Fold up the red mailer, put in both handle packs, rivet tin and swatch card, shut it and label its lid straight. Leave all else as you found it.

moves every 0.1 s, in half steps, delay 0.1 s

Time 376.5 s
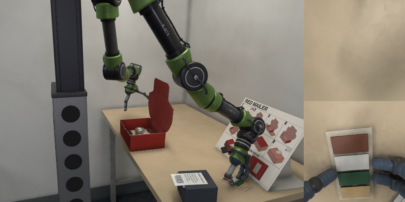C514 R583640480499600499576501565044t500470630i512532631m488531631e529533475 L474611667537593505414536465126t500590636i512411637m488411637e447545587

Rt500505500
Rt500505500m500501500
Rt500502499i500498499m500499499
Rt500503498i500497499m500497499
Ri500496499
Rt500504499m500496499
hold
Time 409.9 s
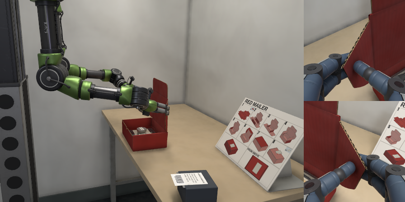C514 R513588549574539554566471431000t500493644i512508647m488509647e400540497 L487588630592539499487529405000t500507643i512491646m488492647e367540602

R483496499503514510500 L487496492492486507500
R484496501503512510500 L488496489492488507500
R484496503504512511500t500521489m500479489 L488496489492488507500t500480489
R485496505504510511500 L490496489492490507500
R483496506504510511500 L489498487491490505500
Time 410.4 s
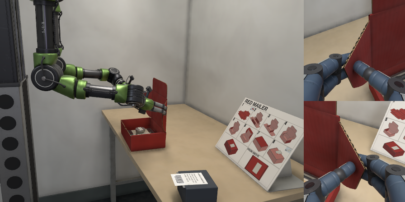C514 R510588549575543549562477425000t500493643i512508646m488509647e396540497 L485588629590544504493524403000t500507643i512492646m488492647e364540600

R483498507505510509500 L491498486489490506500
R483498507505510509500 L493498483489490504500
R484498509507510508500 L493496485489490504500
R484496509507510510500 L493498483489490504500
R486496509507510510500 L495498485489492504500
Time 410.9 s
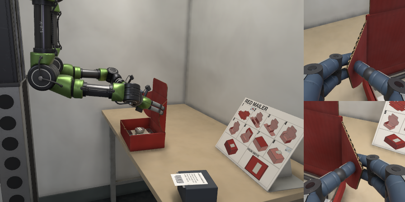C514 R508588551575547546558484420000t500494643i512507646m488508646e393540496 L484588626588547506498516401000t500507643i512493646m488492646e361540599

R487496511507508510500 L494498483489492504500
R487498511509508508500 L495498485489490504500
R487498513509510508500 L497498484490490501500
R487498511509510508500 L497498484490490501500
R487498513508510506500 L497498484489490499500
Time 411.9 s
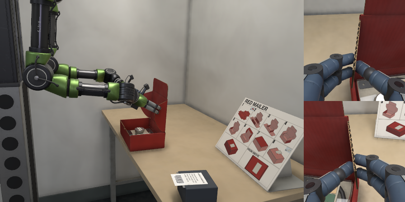C514 R504588555576551540547500412000t500493644i512506646m488507645e389539494 L483588620585551511512501401000t500507644i512494645m488494645e356540597

R490498516509512503500 L503498482491486499500
R492498515509512503500 L503500484491486497500
R492498515509514503500 L503500484492486496500
R494498513507512502500 L501500485492488496500
R493498511506510500500 L500500487493490498500
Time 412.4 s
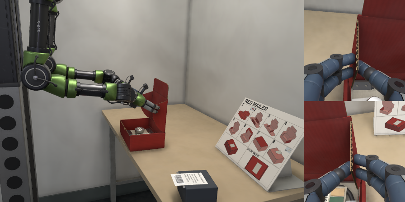C514 R502588558579551536537507408000t500492644i512506645m488506645e387539492 L484588617585551517523494403000t500508644i512494645m488494645e353539598

R494498508504506501500 L501500491
hold
Lt500478488i500517491m500519490
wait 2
R496500501501500497500t500519490i500484492m500485492 L497500497501500497500t500481490i500514493m500516492
R491502499502500493500t500516492i500486493m500487494 L492502496502500493500t500484492i500512494m500514493
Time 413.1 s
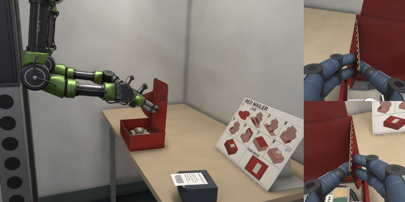C514 R502588559579550534534509407000t500492645i512506645m488506645e387539491 L484588616584551518526492404000t500508644i512494645m488494645e353539598

R487504498503500491500t500515493i500487494m500488495 L488504495503500491500t500485493i500511495m500512494
R484506497505498488500t500513494i500488495m500490496 L486506494503500489500t500486494i500510496m500511495
R484506497505498488500i500489495 L486506494505502488500t500487494i500509496
R484508497505498488500t500512494i500490495m500491496 L486506494505502488500t500488495m500510496
R484508497505500488500 L486506494505500488500
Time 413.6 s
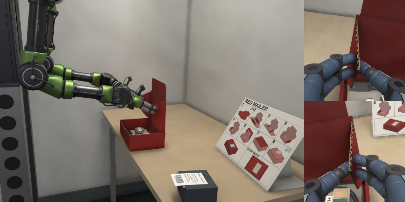C514 R500588559582544535535509407000t500491645i512506645m488507645e384538490 L482588615587545519525492404000t500509645i512494645m488494645e350539597

R484508497503500489500 L486508494503500489500i500508497
R484508497503500489500i500490496m500492497 L486508494503500489500m500509496
R484508495503500489500i500491496 L484508495503500489500
R484510495505500488500 L486508494503500489500
R486510496503500489500t500511495 L486510494503500489500
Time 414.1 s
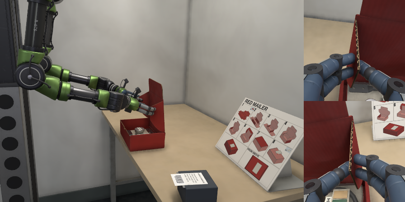C514 R497590558585537536535508407000t500492645i512507645m488507645e383538489 L480590614590538520525492403000t500509645i512493645m488493645e348538597

R486510496503500489500 L488510495503500491500
R486510496503500491500 L488510495503500491500
R486510496503498491500 L488510495503500491500
R486510496503498491500 L488510495503502491500
R488512495503500491500 L488510495503502491500
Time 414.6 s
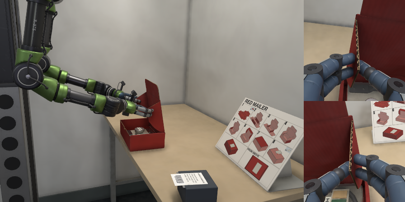C514 R495592557588529537536508407000t500491645i512507645m488507645e382538488 L477592613593530521525493403000t500508645i512493645m488493645e347538596

R488512495503500491500 L488510495503500491500
R489512497503500491500 L488512495503500491500
R489512497504500492500 L488512495501500491500
R489512497504500492500 L491512497501500491500
R489514497504500492500 L491512497501500491500
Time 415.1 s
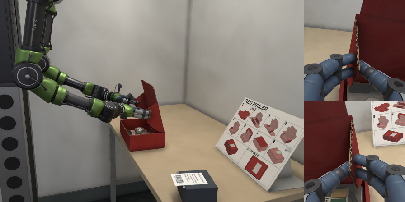C514 R492593556590523537537508407000t500491645i512506645m488507645e382538488 L474593613595523521524493403000t500508645i512493645m488493645e347538596

R489514499503498491500 L491512497503500491500
R489514499503498491500 L491512497504500492500
R491514499501500491500 L491512497504500492500
R491514497502500493500t500512494i500492497m500492497 L491512497502500493500
R491514499502500493500 L491512497501502491500
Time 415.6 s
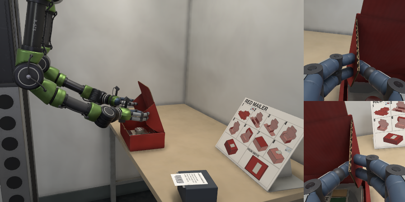C514 R490595556591516538537508408000t500491645i512506645m488507645e382538488 L472595612596517522524493403000t500508645i512493645m488493645e347538596

R491514499504500492500 L492512496501502491500
R491514499503500491500 L493512498501500491500
R491516499503500491500 L493512498502500493500
R491516497502498493500 L491514497502500493500
R491516499502498493500 L492514496502500493500
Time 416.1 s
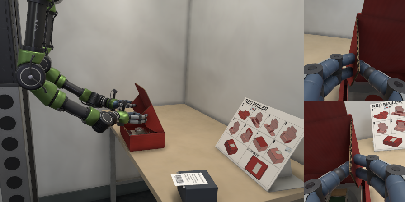C514 R488598555592509538538507408000t500492645i512507645m488507646e384538489 L470598611597510522523493403000t500508645i512493645m488493645e349538597

R491516499502500493500 L493512498503500491500t500488494i500507497m500509496
R491516499502500493500 L493512498
R493516498502500493500 L493514498502502493500
R493516498502498493500 L494512496502502493500
R493516498502500493500 L494512496501500491500
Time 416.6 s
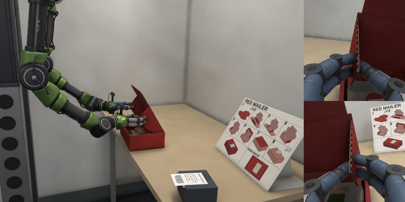C514 R486601554592503538538507408000t500492645i512507645m488507646e387539490 L468600611598504522522494403000t500508645i512493645m488493646e352539598

R493516498502500493500 L492514496501500491500
R493518498502500493500 L493514498502500493500
R493518498504498492500 L493514498504500492500
R493518498502498493500 L493514498504500492500
R494518500502500493500 L495514497502500493500
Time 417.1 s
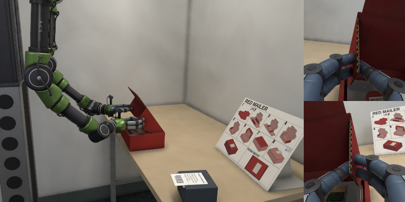C514 R485603554592498539539506408000t500492645i512507645m488508646e390539492 L467603610598499522522494403000t500508645i512493645m488493646e355539599

R494516500503500495500 L495514497502502493500
R494518500503500495500 L495514497502502493500
R496516499503498495500i500493498m500491496 L495514497502502493500t500488494i500506498
R496518499502498493500 L495514497502500493500
R496518499502498493500 L495516497502500493500
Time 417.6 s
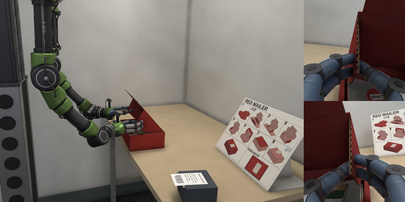C514 R483606554592492539539507408000t500492645i512507645m488508646e395540494 L466606610597492521521494402000t500508645i512493645m488493646e361540600

R496518499502500493500 L497516497502500493500
R496516499503500495500 L495514497502500493500
R496516501503500495500 L497514497
R496514501503500495500 L497512499501500496500
R498512501 L497510499501502496500
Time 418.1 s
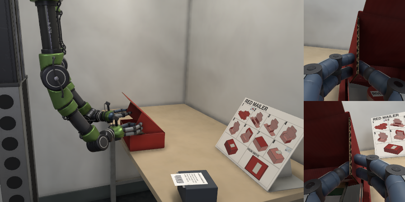C514 R482609553591487539540506408000t500492645i512507646m488508646e404540498 L465609610597487521521495402000t500508645i512493645m488492646e369540603

hold
hold
hold
hold
R497500499500500500500
hold
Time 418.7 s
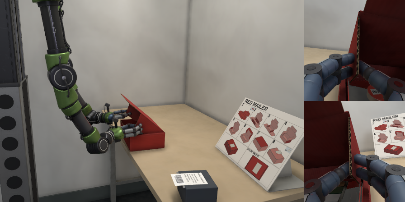C514 R482610553591485538540506408000t500492645i512507646m488508646e409540501 L464610610597485521520494402000t500508645i512493645m488492646e374540605

hold
R498500501
R497498499500500500500
hold
hold
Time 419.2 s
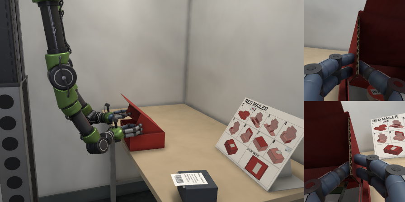C514 R482610553591484538539506408000t500492645i512507646m488508646e408540501 L465610610597485521520494402000t500508645i512493645m488492646e374540605

R498500501
hold
R497498499
hold
hold
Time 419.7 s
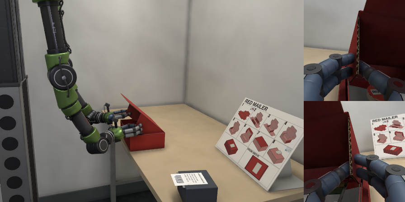C514 R482610553591484538539506408000t500492645i512507646m488508646e408540501 L465610610597485521520494402000t500508645i512493645m488492646e374540605

hold
R498500501t500511495i500493498 Lt500489495i500505499m500510496
Rt500505498i500497499m500496498 Lt500495498i500502500m500504499
Rt500499500i500501500m500501500 Lt500501500i500499500m500499500
Rt500498500i500502500m500502500 Lt500502500i500499500m500498500
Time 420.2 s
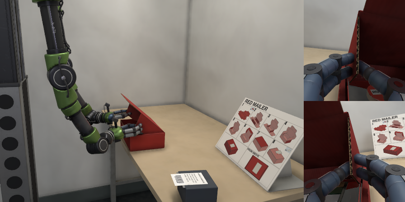C514 R482610553591484538539506408000t500492645i512508646m488509646e408540501 L464610610597485521520494402000t500508645i512492646m488491646e374540605

Rt500497500i500503500m500503500 Lt500503500i500498500m500497500
Rt500496500i500504500m500503500 Lt500504500i500497500m500497500
Rt500490501i500510500m500509500 Lt500510501i500490500m500491500
Rt500488500i500514499m500511500 Lt500512501i500486500m500489500
Rt500490500i500513499m500509500 Li500486500
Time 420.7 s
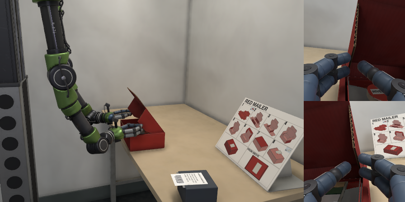C514 R482610553591484538539506408015t500484645i512516647m488516647e408540501 L465610610597485520520494402014t500516645i512484646m488485646e374540605

Ri500506500 Li500493500
Ri500500501 L497498499i500499500
R485500492 L486498496i500503500
R465500482498498501500i500498500 L470498493t500501500
R442498470494496502500 L450496489
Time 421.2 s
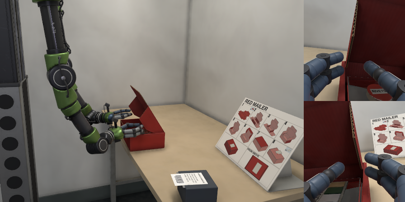C514 R481610553591484538539506408029t500477645i512523647m488522647e408540500 L464610609597485520520494402029t500523646i512476646m488478647e374540605

R429492462490496501500 L433494488
R435482466480494504500 L432492499497500505500
R450474476470492505500 L447488517494500513500
R469464487460490507500 L464484539489502518500
R480458492456488506500 L474482557486504523500
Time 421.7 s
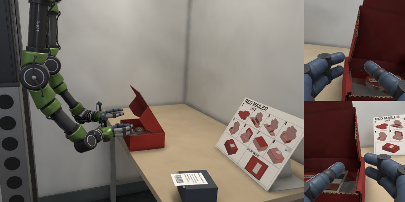C514 R469607547589494545544493411029t500476645i512522646m488523647e381538491 L452608611598491520520493402029t500524646i512478646m488478647e357540597

R487456494456488506500 L478482568485504526500
R489458493456488506500 L480482574486504528500
R490460495455490504500 L482484569486502528500
R489462497454490502500 L485486559486502528500
R487464500456490500500 L496488552486502528500
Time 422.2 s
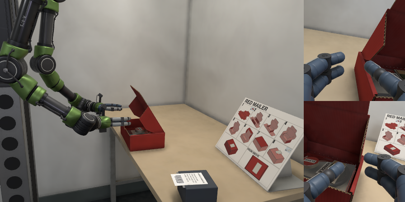C514 R466599546585513551552468421029t500476645i512522646m488523647e363531489 L448605624598512517519486403029t500524646i512478646m488478647e355538585

R487464504455488498500 L508490550485502526500
R486466509455488498500 L523492551485504526500
R487466513455488498500 L535492552485504526500
R486466515455490498500 L546492550485504526500
R486466515455490498500 L551492549486504528500
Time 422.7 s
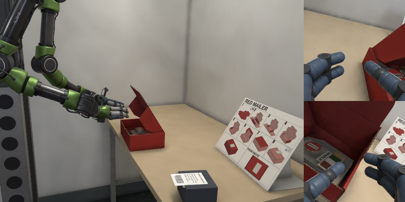C514 R463593547581527551557447438029t500476645i512522646m488523647e358528482 L451604634595530513519480404029t500524646i512478646m488478647e357538586

R485466518455490498500 L555492546486504528500
R485466518455488498500 L557492540486504528500
R483468518456490495500 L557494532485504526500
R483468518458490493500 L554496525485504526500
R481470521461492483500 L551498521483504526500
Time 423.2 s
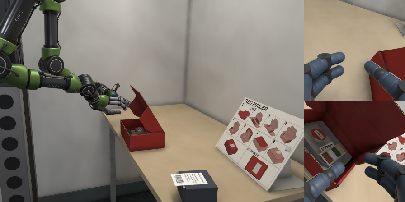C514 R460587551578542547560429463029t500476645i512522646m488523647e362526467 L463603642587548506521474406029t500524646i512478646m488478647e362540595

R481472521467492475500 L550500518484504528500
R479474526471492467500 L550502518486504528500
R478474528472490465500 L550504513486504528500
R477472533471490463500 L550506513485504526500
R476474535473490462500 L552506511485504526500
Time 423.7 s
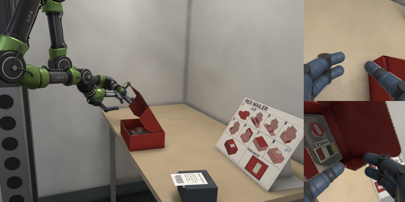C514 R455581557583536543545412488029t500476645i512522646m488523647e383527454 L474605645575566496524468409029t500524646i512478646m488478647e372540607

R474474538473492462500 L551508509485504526500
R473474540474492464500 L551508507486504528500
R476476535477492467500 L544508505486504523500
R480482530481494474500 L535504504489502518500
R485488518488496483500 L521502500494502513500
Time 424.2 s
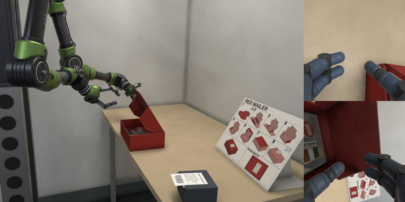C514 R451575565587523543522403506029t500476645i512522646m488523647e399531457 L484607647562577487528463411029t500524646i512478646m488478647e384538617

R490494509493498492500 L510500499
hold
hold
hold
hold
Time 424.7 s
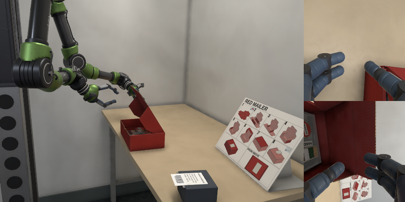C514 R450575566588521543519402509029t500476645i512522646m488523647e401532459 L485607647560579486529463412029t500524646i512478646m488478647e386537618

hold
hold
hold
L498500501
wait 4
R497498499 L499504498
Re499512498 L499512498e500514500
Re499524496 L499522498e500526500
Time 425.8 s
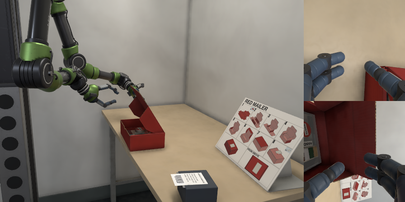C514 R450575566588521543519402509029t500476645i512522646m488523647e400532459 L486608647560579486528463412029t500524646i512478646m488478647e386537619

Re499534496 L497532499e499538498
Re499540496 L497538499e500542500
Re499544496 L497544499e500546500
Re499548496 L498548501e500550500
Re499552498 L498548501e500552500
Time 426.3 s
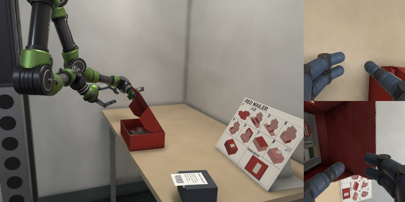C514 R450575566588521543519402510029t500476645i512522646m488523647e400538458 L486614647560579486528463412029t500524646i512478646m488478647e386544618

Re500550500 L498546501e500550500
Re500546500 L499542498e500546500
Re501540502 L499538498e500540500
Re501532502 L499530498e500532500
R497500499 L497520499e500522500
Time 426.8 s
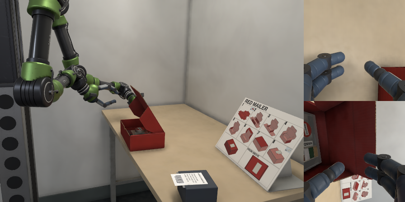C514 R450575566588521543519402510029t500476645i512522646m488523647e400548458 L486624647560579486528463412029t500524646i512478646m488478647e386554618

hold
hold
hold
R500500500 L501500497498500501500t500498500m500501500
R501494504500502500500 L513496494496502506500t500494500i500504501m500505500
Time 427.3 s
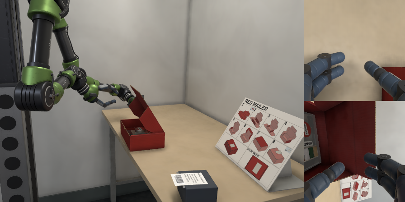C514 R450575566588521543519402509029t500476645i512522646m488523647e400551458 L485627647560579486528463412029t500524646i512478646m488478647e386557618

R505486509499502503500 L528494489491506511500
R511474513499504504500 L548490480487512519500t500494500i500504500m500505500
R516466518498506507500 L562488472481516525500t500494500i500506500m500505500
R519462521498506507500 L568486463478518530500t500494500i500506500m500505500
R522464522496506508500 L564486452476518531500t500494500i500505500m500505500
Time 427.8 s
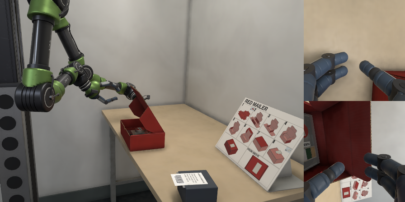C514 R453570569588524540522403510029t500476645i512522646m488523647e399553463 L495625642547584474527458413012t500514646i512484647m488485647e400551626

R524468524496508508500 L553486441479516528500t500494500i500506500m500505500
R529470524496508508500 L539488433483514524500t500494500i500506500m500505500
R531476524496508508500 L529492426487510519500t500494500i500506500m500505500
R535482523497508509500 L525494421490508514500i500506500m500505500
R538488521499508509500 L524494419493506511500i500505500m500505500
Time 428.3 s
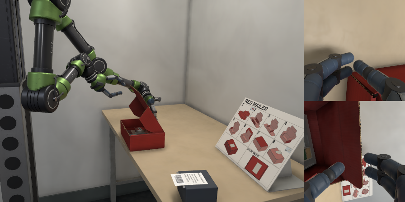C514 R459564574589531535528405511029t500476645i512522646m488523647e398557476 L503624629529587460527452416000t500506646i512492647m488492647e416542629

R540492521498508507500 L524494419494506508500t500497499i500503499m500502499
R543494522498508507500 L524496419494506508500t500495497i500504498m500504498
R542496520496508508500 L522496417494504508500t500494497i500505498m500504498
R542502518 L520496418496504506500t500489494i500509496m500509496
R538508515497504505500 L517496417t500488493i500510495m500510496
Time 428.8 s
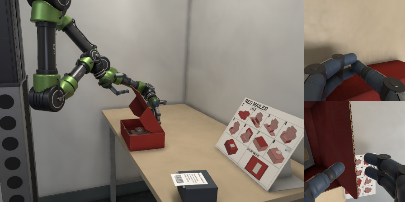C514 R467564578589536530534407511029t500476645i512522646m488523647e398559486 L508623613523587455527450417000t500503645i512495646m488495646e421540625

R533520512 L515498415t500490495i500509496m500508497
R528528508 L513498416t500490495i500509496m500508497
R520530504 L509498430t500490495i500509496m500508496
R511524503 L504498446i500508496
R505514503 L500498466t500491495
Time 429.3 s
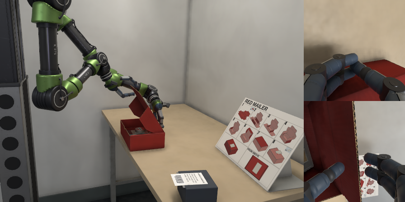C514 R474569580588537528536407511029t500476645i512522646m488523647e399560491 L511623596522587455526450417000t500502644i512496646m488496645e421542617

Lt500490495m500507497
Li500509496
hold
Li500508496
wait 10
Rt500503500i500496500m500496500
Rt500504500i500495500m500495500
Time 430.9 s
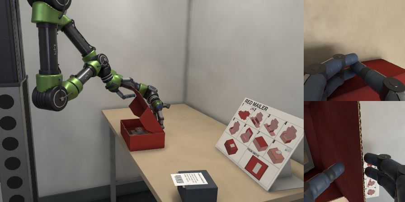C514 R474570580588537528536407511028t500477645i512522646m488522647e399560491 L511623594522586455526450417000t500502644i512497646m488496646e420543616

Rm500495500
Rt500504500i500495500m500495500
Rt500504500i500495500m500495500
Rt500504500i500495500m500495500
Rt500504500i500495500m500495500
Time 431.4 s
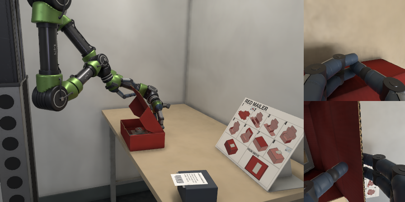C514 R474570580588537528536407511015t500483645i512515647m488515647e399560491 L511623594522586455526450417000t500502644i512497646m488496646e420543616

Rt500504500i500495500m500495500
Rt500504501i500495500m500494500
Rt500504501i500500499m500494500
Rt500504500m500500499
Rt500506500i500502500
